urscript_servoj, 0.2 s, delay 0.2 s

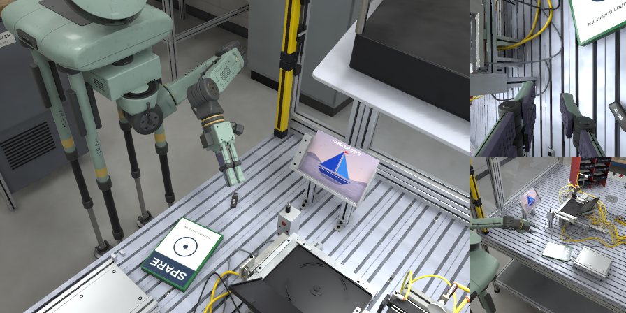R joints -77 107 59 133 -89 -64 28, 686 -50 137, 70 -28 -65, -68 2 -74, 26. Torso joints 580. Camera 1242 -644 938, -51 55 -66, 73 68 1
servoj([-1.3355, 1.8661, 1.0263, 2.3260, -1.5524, -1.1143, 0.4892])
rq_move(200)
set_torso([0.580])

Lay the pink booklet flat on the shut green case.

servoj([-1.4400, 1.8297, 0.9685, 2.2687, -1.5600, -1.1090, 0.9187])
